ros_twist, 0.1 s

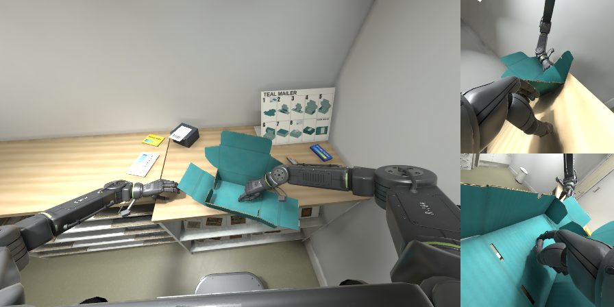R 436 -111 867, 0 3 -100, 5 100 3, 0, tips 28 65 79, 25 92 101, 4 33 54, -9 32 49, -18 31 46. L 452 230 901, 11 -57 -81, -17 79 -59, 56, tips 13 -5 105, 18 -73 105, 3 -73 105, -10 -74 102, -23 -74 92. Base. Head -3 48. Camera 132 -2 1511, 67 -4 -74, -5 -100 0

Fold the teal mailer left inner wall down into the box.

right_twist: {linear: {x: 0.000, y: 0.000, z: 0.000}, angular: {x: 0.00, y: 0.00, z: 0.00}}
right_gripper: {position: 0.000}
right_thumb: {thumb_x: 0.000, thumb_y: 0.000, thumb_z: 0.000}
right_index: {index_x: 0.000, index_y: 0.000, index_z: 0.000}
right_middle: {middle_x: 0.000, middle_y: 0.000, middle_z: 0.000}
right_ring: {ring_x: 0.000, ring_y: 0.000, ring_z: 0.000}
right_little: {little_x: 0.000, little_y: 0.000, little_z: 0.000}
left_twist: {linear: {x: 0.096, y: -0.021, z: -0.005}, angular: {x: 0.00, y: 0.08, z: -0.05}}
left_gripper: {position: 0.056}
left_thumb: {thumb_x: 0.000, thumb_y: 0.000, thumb_z: 0.000}
left_index: {index_x: 0.000, index_y: 0.000, index_z: 0.000}
left_middle: {middle_x: 0.000, middle_y: 0.000, middle_z: 0.000}
left_ring: {ring_x: 0.000, ring_y: 0.000, ring_z: 0.000}
left_little: {little_x: 0.000, little_y: 0.000, little_z: 0.000}
cmd_vel: {linear: {x: 0.000, y: 0.000}, angular: {z: 0.00}}
head: {pan: 0.00, tilt: 0.00}
